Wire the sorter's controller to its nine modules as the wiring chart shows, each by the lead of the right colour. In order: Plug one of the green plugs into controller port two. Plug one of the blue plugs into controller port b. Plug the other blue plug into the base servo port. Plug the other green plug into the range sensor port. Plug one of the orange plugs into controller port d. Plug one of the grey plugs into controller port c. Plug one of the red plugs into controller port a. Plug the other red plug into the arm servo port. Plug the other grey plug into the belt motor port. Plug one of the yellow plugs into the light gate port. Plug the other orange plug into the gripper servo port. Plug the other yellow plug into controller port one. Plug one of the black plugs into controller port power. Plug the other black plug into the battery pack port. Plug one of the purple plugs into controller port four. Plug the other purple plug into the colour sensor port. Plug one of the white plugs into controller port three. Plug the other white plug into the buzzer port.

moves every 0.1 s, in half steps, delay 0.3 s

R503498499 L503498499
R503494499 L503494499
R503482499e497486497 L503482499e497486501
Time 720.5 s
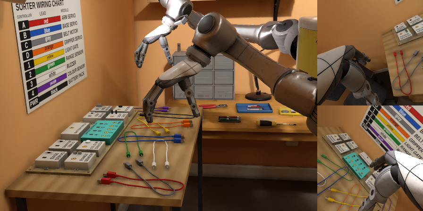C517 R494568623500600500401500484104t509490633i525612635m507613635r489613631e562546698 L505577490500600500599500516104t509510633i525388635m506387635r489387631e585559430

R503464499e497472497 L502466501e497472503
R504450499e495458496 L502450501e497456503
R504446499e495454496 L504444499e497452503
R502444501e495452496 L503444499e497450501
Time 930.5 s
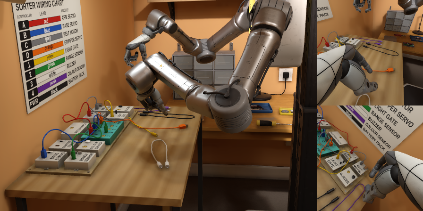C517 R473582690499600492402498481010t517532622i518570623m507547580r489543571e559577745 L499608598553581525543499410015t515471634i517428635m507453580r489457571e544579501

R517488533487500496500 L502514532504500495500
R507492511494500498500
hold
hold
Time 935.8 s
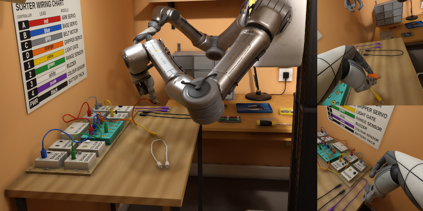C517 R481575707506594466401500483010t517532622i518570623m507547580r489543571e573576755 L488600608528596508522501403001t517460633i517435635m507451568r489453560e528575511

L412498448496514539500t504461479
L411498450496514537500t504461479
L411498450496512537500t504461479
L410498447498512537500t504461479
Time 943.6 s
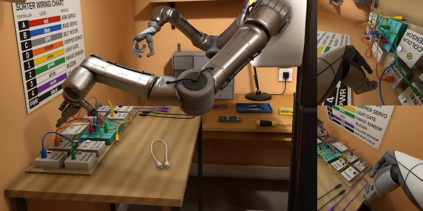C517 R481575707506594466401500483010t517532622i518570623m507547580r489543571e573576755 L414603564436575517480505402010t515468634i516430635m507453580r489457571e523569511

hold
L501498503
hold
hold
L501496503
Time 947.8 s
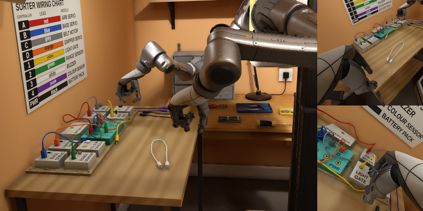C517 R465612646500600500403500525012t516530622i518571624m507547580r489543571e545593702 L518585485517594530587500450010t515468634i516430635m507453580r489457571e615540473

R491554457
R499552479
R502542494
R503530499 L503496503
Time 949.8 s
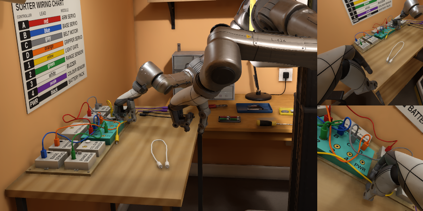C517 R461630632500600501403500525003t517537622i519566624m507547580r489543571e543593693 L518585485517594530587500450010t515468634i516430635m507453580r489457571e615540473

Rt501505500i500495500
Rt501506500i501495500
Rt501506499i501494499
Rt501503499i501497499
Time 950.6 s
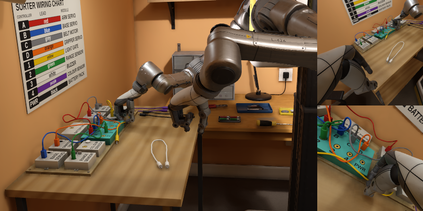C517 R461630632500600501403500525000t518543624i519560625m507547580r489543571e543593693 L518585485517594530587500450010t515468634i516430635m507453580r489457571e615540473

R509494505500498500500t502513495m500500497r500500497
R520486511500496500500t501513494m500500497r500500497
R530482518500494500500t501513494m500500497r500500497
R531484527500494500500t501513494m500500497r500501497
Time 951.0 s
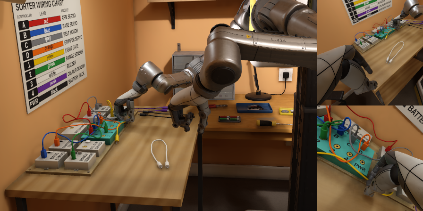C517 R461630632500600501403500525000t519544623i519558624m507547576r489543567e543593693 L518585485517594530587500450010t515468634i516430635m507453580r489457571e615540473

R526486536500494500500t501513495m500500497r500501497
R521488538500494500500t501513495m500500497r500501497e511500544
R520490542500492500500t501513494m500500497r500501498e512496546
R520490542500492500500t501513494m500501498
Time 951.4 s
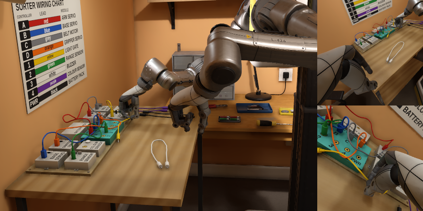C517 R466627635500600501402500521000t519544623i519558624m507547572r489544564e545594698 L518585485517594530587500450010t515468634i516430635m507453580r489457571e615540473

R520490542499494497500t501513494m500501498r500502499
R520492542499494497500t501513495m500501499
R518490542500494500500t501513495m500501499
R517490539500494500500t501513495
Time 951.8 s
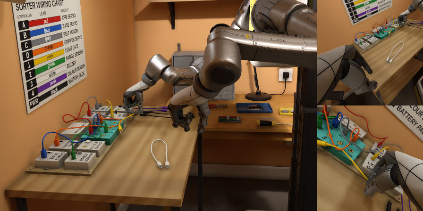C517 R470625644499600500401499516000t519544623i519558624m507548569r489545561e549594708 L518585485517594530587500450010t515468634i516430635m507453580r489457571e615540473

R513494530500496500500t501513494
Rt501513494
Rt501513494
Rt501513495
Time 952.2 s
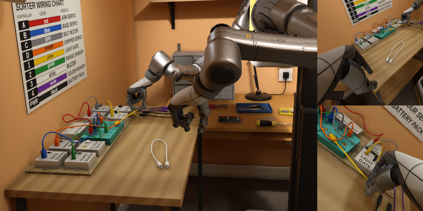C517 R474623652500600500401500512000t519544623i519558624m507549567r489547560e553594716 L518585485517594530587500450010t515468634i516430635m507453580r489457571e615540473

Rt501513495
Rt501513495
Rt501513494
R513494506500496500500t501513494
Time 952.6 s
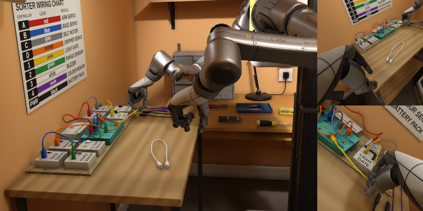C517 R474623653500600500401500511000t519544623i519558624m507549567r489547560e554594717 L518585485517594530587500450010t515468634i516430635m507453580r489457571e615540473

R527486515500492500500t501513494
R541484517500486500500t501513495e517494537
R549484512500478500500t501512495e520492542
R548490501500468500500t501512495e519488544
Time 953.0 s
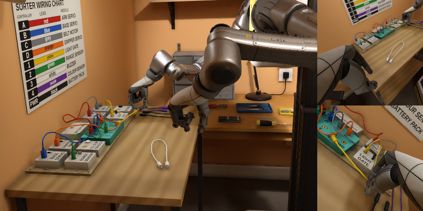C517 R475623654500600501400500510000t519545623i519557624m507549567r489547560e554594718 L518585485517594530587500450010t515468634i516430635m507453580r489457571e615540473

R542494493498456499500t501512495
R537500485499448497500t501512495
R532506479499446497500t501512495
R528514478498448499500t501512495
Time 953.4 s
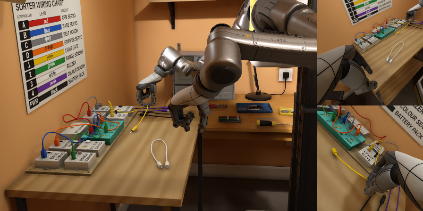C517 R484620655499600501400499491000t519545623i519557624m507549567r489547560e559593726 L518585485517594530587500450010t515468634i516430635m507453580r489457571e615540473

R526522477498452499500t501512495
R524532478498464499500t501512495
R521542482498478499500t501512495
R516546484498488499500t501512495
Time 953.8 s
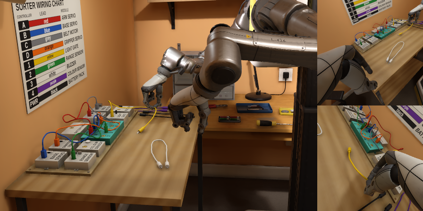C517 R490622651500600501410500456000t519546623i519557624m507549567r489547560e560588734 L518585485517594530587500450010t515468634i516430635m507453580r489457571e615540473

R513540487498492499500t501512495
R506526494t501512495
R505512497500498500500t501512495
Rt501512495
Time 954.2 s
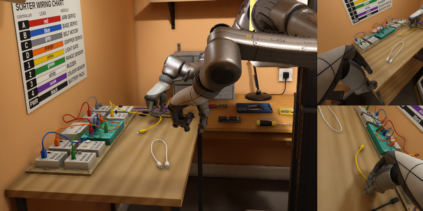C517 R494631647500600501418500443000t519546623i519557624m507549567r489547560e562589735 L518585485517594530587500450010t515468634i516430635m507453580r489457571e615540473

R502498501t501512495
Rt501512495
Rt501512495
Rt501512495
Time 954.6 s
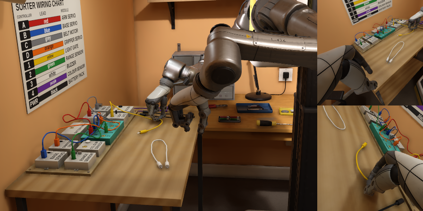C517 R494633646500600501419501442000t519546623i519557624m507549567r489547560e563590734 L518585485517594530587500450010t515468634i516430635m507453580r489457571e615540473

Rt501512495
Rt501508496i502492496m500500502r500499501
Rt499498498i500501498r500498505
Rt498488499i499511499m500497508r500497508
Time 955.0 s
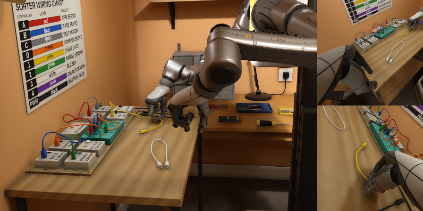C517 R494633646500600501419501442000t519546623i519557624m507549567r489547560e563590734 L518585485517594530587500450010t515468634i516430635m507453580r489457571e615540473

Rt498485500i498513500m500500508r500500507
Rt498486500i498512500m500499508r500499506
Rt499493500i499505500m500500506
Rt500498500
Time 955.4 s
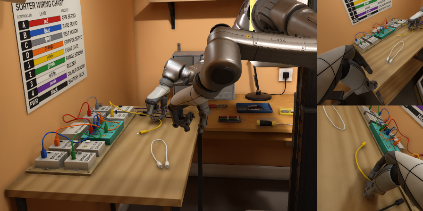C517 R494633646500600501419501442000t518539622i519564623m507547573r489544567e563590734 L518585485517594530587500450010t515468634i516430635m507453580r489457571e615540473

Rt500501500i500499500
R501484503
R501460503
R499442504496510499500e483484507
